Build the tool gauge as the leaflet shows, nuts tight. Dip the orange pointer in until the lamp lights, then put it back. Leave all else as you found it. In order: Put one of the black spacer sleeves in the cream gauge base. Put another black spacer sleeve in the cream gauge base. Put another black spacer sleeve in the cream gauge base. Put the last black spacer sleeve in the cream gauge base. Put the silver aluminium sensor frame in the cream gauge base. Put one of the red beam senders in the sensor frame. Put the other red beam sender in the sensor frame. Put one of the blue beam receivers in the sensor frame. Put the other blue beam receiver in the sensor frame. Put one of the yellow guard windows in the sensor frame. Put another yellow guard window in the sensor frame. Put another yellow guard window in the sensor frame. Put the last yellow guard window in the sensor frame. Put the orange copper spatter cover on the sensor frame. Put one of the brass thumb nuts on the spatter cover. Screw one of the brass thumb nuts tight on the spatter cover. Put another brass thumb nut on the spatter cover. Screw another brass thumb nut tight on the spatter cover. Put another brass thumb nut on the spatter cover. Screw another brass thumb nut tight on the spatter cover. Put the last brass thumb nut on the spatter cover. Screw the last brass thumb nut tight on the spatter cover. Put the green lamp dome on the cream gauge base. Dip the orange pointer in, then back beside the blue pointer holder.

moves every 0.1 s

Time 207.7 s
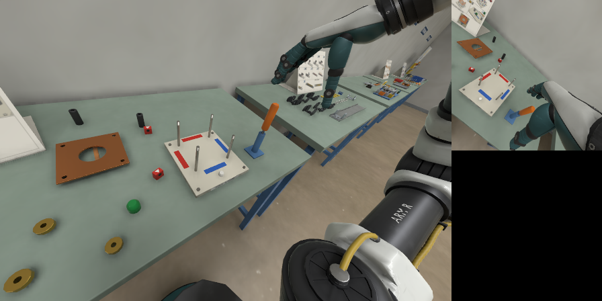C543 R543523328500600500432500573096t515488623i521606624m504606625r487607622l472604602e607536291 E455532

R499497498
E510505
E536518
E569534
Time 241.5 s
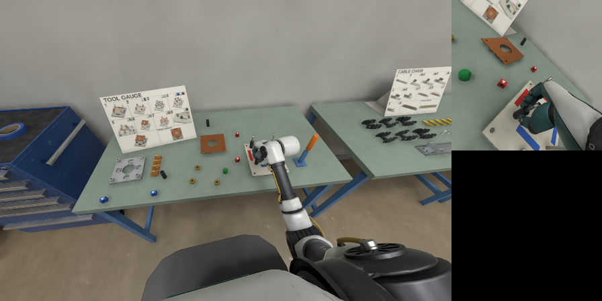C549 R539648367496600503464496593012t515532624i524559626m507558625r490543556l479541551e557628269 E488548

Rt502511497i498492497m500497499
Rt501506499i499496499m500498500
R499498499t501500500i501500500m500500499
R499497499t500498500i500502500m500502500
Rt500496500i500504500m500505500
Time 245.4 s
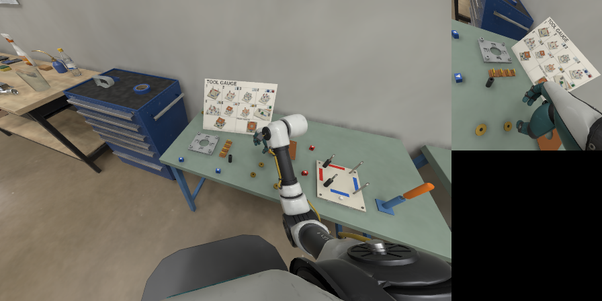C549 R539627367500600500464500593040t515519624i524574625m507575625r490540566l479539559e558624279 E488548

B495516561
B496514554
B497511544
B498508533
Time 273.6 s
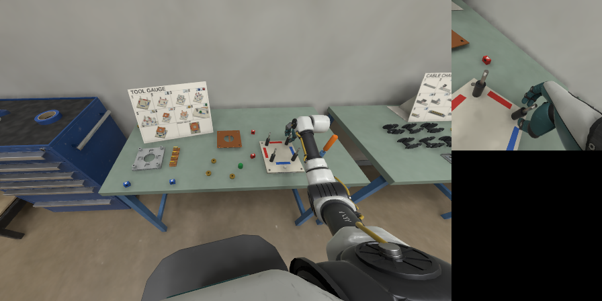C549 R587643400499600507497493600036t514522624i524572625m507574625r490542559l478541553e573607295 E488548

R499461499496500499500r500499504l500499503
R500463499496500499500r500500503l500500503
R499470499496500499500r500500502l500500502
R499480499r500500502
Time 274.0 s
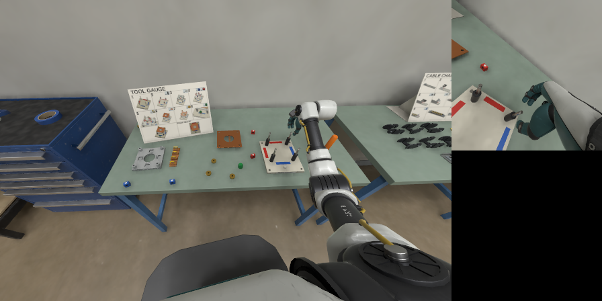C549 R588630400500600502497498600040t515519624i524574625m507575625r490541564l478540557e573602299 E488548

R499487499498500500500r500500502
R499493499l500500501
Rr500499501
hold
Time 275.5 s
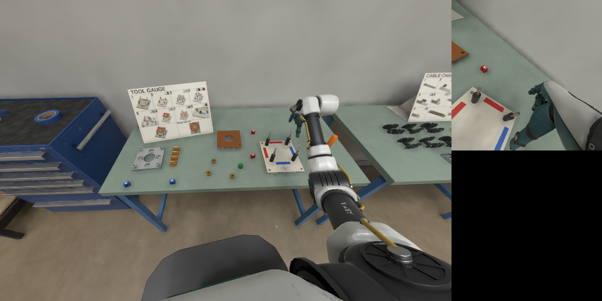C549 R587627400500600500497500600071t515488623i515605624m506543577r490540566l479539560e573601301 E488548

Rm500501497 B500501503
B502505511
B504511523
B506518535
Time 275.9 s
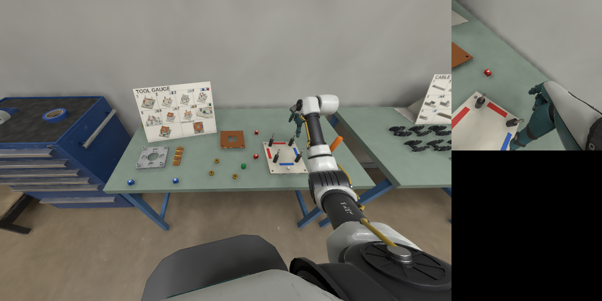C549 R587627400500600500497500600072t515488623i515606624m506544574r490540566l479539560e570601303 E488548

B508523547
B510528556
R499498499 B511532564
B511534570
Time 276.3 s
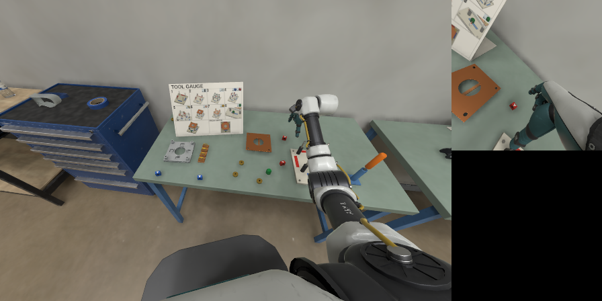C549 R587627400500600500497500600072t515488623i515606624m506544574r490540566l479539560e572601301 E488548

B511536574
B511537576
B512537575
B512536573
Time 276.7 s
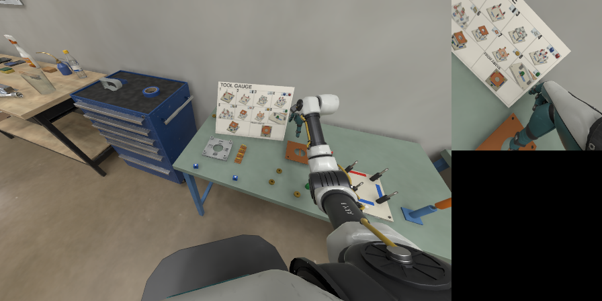C549 R587626400500600500497500600072t515488623i515606624m506544574r490540566l479539560e573601300 E488548

B511534570
B509530562
B508527554
B508522545
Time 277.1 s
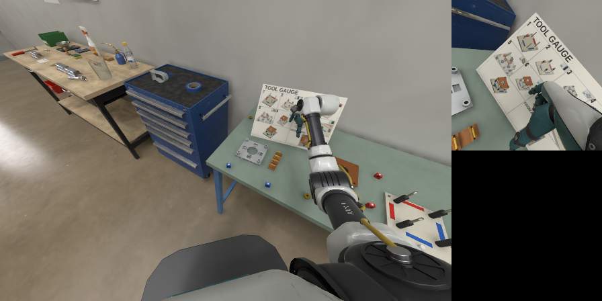C549 R588627400500600500497500600072t515488623i515606624m506544574r490540566l479539560e574601300 E488548

B506516534
B504511522
B501505509
hold
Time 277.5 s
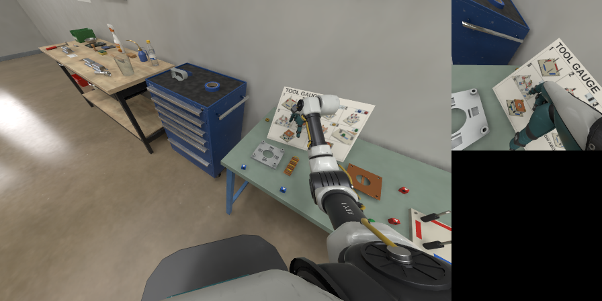C549 R588627400500600500497500600072t515488623i515606624m506544574r490540566l479539560e575600300 E488548

hold
hold
hold
hold
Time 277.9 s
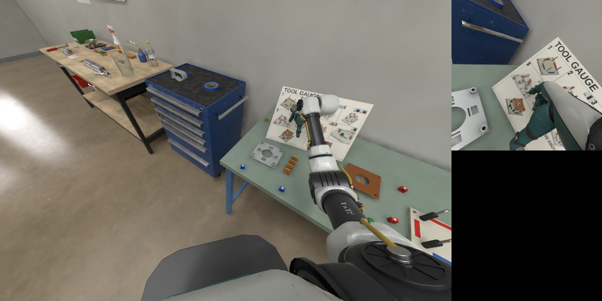C549 R587627400500600500497500600072t515488623i515606624m506544574r490540566l479539560e573601301 E488548

hold
hold
hold
hold
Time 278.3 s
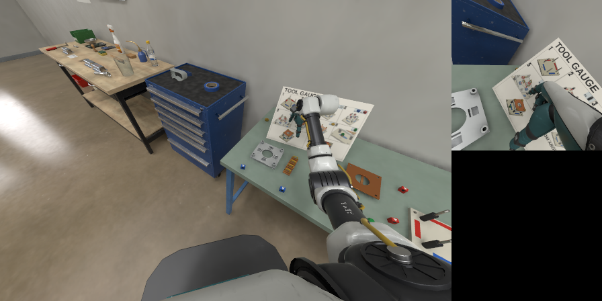C549 R587627400500600500497500600072t515488623i515606624m506544574r490540566l479539560e573601301 E488548

hold
R489502491500505500500t500504502i500492502
R477508484500510500500t500512501i500483499
R466514475500515500500t500513501i500484497
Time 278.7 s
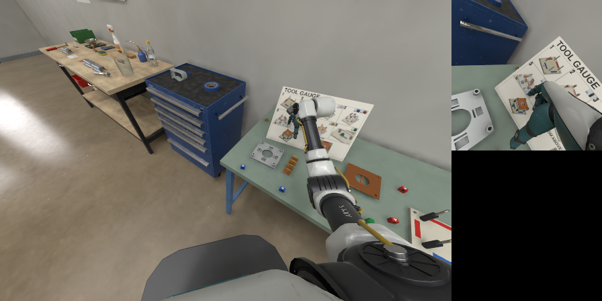C549 R583628397500600500504500600063t515492624i515596625m506544574r490540566l479539560e572605298 E488548

R460515471500519500500t500512501i500488490
R458517469500520500500i500490484
R457518469500520500500t500502497i500496492
R457519469500520500500t500506492i500497493
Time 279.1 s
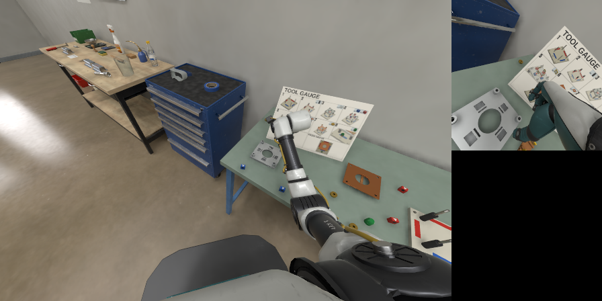C549 R567636386500600501530499595043t515504624i515580610m506544574r490540566l479539560e559618288 E488548

R457518469499521500500t500510484
R462516472499518500500t501510491i500498499
R468515477499515500500t500503502i501495498m500500498r500501498l500500498
R480515486499509499500t500499500i500500499m500500501r500501500l500501500
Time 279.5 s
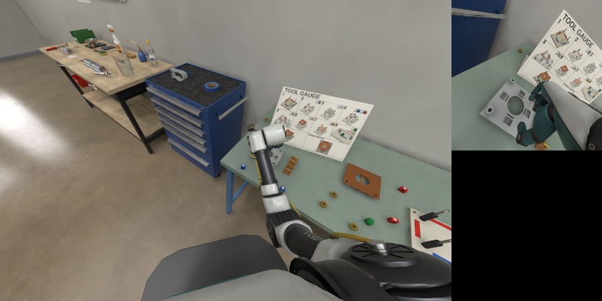C549 R552643375500600501554500584031t516514614i516577608m506544574r490540565l479539559e541626280 E488548

R491514494t500500495i500501500m500500501r500500501l500500501
R498508498500501500500t499504495i500499500m500500499r500499500l501500500
Rt500501495i500501500m500499500r500500501l500499500
R499499499t499500500i500499499m500499500r500500499l500500499
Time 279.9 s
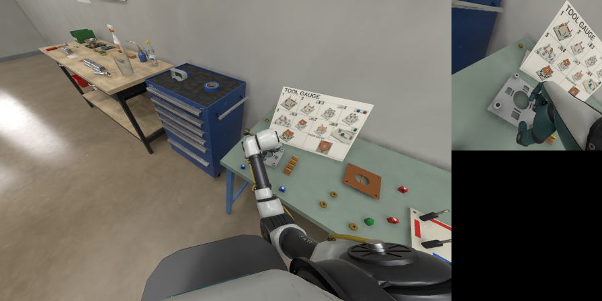C549 R550647374500600500557500582029t516516610i516576607m506543573r490540566l479539559e538627278 E488548

Rt501499497i500502500m500500501r500500501l500500501
Rt500500498
hold
hold
Rl500500499
Rr500500499
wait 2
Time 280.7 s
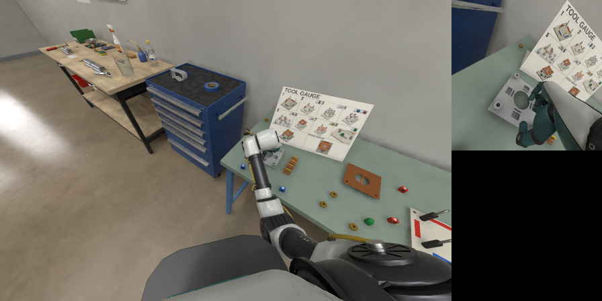C549 R550647374500600500557500582030t516516607i516578607m506543574r490540566l479539559e538627278 E488548

R500509498
R500520498
R500527498500499500500
R500525498
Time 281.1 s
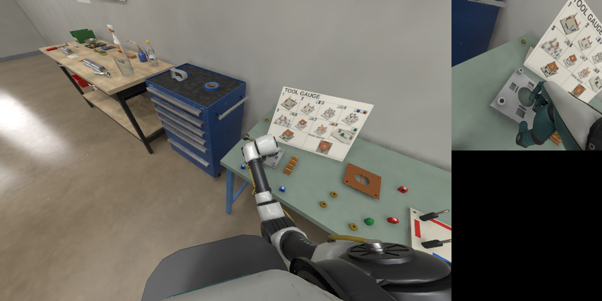C549 R550656374500600500556500583030t516516607i516578607m506543574r490540566l479539559e539628276 E488548

R500522498
R499519499
R499514499
R499508499
